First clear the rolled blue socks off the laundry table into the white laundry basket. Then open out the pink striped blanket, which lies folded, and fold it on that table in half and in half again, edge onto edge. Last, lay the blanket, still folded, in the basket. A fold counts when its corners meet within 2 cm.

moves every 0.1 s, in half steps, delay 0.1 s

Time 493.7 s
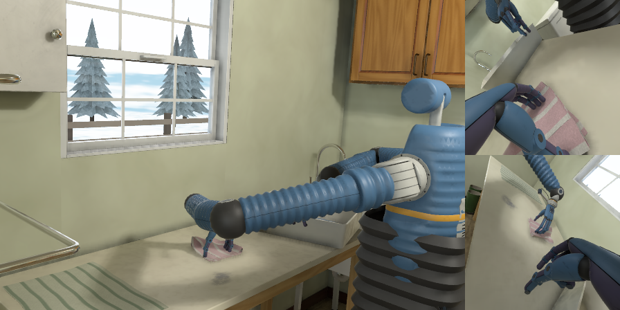C510 R581647710491600500401491494019t517517644i515566642m507536577r491531571e689587805 L495675686502600503420503440100t515516641i523401643m506402642r490401638e507600559

L495502493t500490501i500510500m500510500r500509500
L497504495t500490500i500511500m500511500r500510500
L494506495t500489499i500511500m500505500r500510500
L495504496t500494500i500505500m500505500r499505500
L497506495t500497498i500505500r499503500
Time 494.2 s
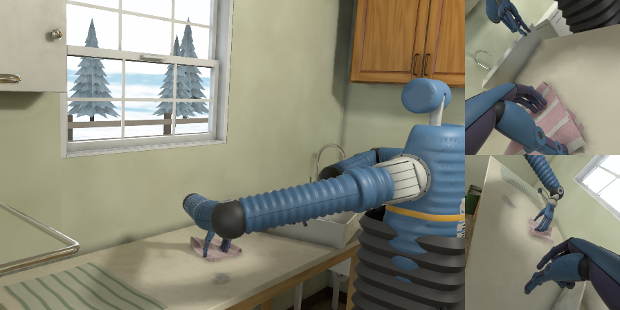C510 R581647709491600500401491494019t517517644i515566642m507536577r491531571e689587805 L493675684502600503420503440077t515506645i523414642m506414642r490415638e507600558

L497508495t500497498
L497504495t500501500i500504500m500502500r500502500
L498504493500500500500t500489503i499512499m500507499r500505500
L500504494t500479504i499517497m500510498r500509500
Lt500479503i499515497m500509498
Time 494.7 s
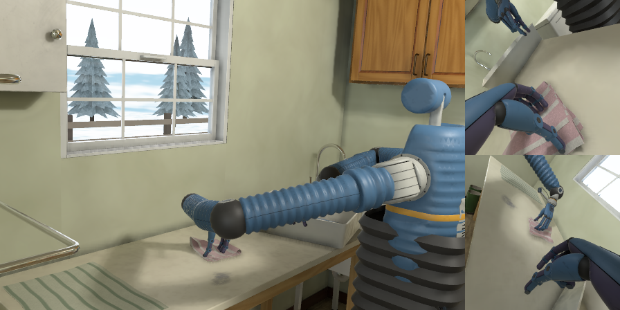C510 R581647710491600500401491494019t517517644i515566642m507536577r491531571e689587805 L492675683501600502420503440065t515501643i523422642m506420642r489419638e508600558

Lt501484502i500508499m500506499r500508499
Lt501503499i501489502m500495501r500496499
L506506500t501511498i501484503m500490502r500491500
Lt501512498
Lt501511498i500493501
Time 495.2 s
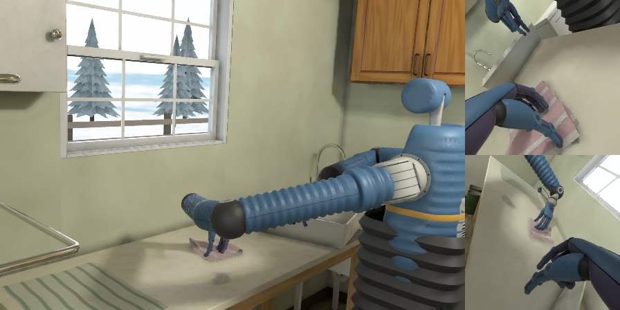C510 R581647710491600500401491495019t517517644i515566642m507536577r491531571e689587805 L492675683501600502420502440061t515496643i523421642m506420642r489419637e508600558

Lt501508498i500496500
L503496500500500500500i500496500
Li500496500
hold
Li500498500
